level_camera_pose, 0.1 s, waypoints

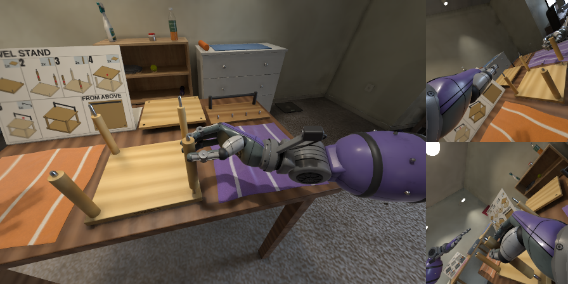R -41 195 211, -90 -1 -44, -43 -7 90, 16, tips 15 30 125, 21 61 126, 4 61 125, -13 59 122. L -438 148 153, 18 93 33, -43 38 -82, 29, tips 56 -104 74, 27 -143 97, 5 -153 102, -17 -145 98. Base. Head -12 40. Camera 352, 0 64 77, 100 0 0
R490549303410499456457493590016t500500500i500500500m500500500r500500500 L391537288518593533457538418029t500500500i500500500m500500500r500500500 B500500500 E500500

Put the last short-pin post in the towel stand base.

R490549303410499457457493590001t498520493i500489496m500496498r500495498 L391537289517593534457538418030i500499499 E505500
